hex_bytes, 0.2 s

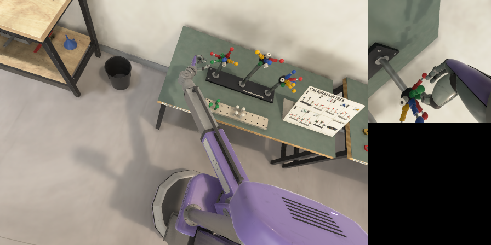R 357 1028 789, 94 2 34, -33 30 89, 34, tips 14 23 122, 23 72 123, 6 72 123, -9 31 78, -18 32 70. Base. Camera 1960, 19 92 34, 98 -20 0

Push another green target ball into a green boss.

7FA7FC7BE800800800A3D800800800800800800800800800800800800800800800800800800
